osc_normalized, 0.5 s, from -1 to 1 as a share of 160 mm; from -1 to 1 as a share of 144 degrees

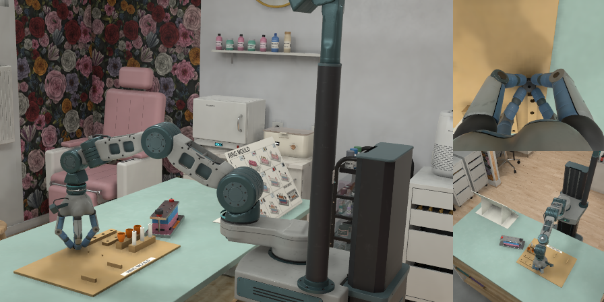R 718 164 883, 0 0 -100, 74 -68 0, 21, tips 0 -19 157, 20 0 156, 0 22 157, -19 0 157. Base. Camera -502 1385 1522, 49 -85 -20, -86 -50 3

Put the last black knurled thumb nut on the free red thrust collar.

[-0.032, -0.258, 0.165, 0.000, -0.001, 0.078, 0.91, 0.000, 0.000, 0.000, 0.000, 0.000, 0.000, 0.000, 0.000, 0.000, 0.000, 0.000, 0.000, 0.000, 0.000, 0.000]
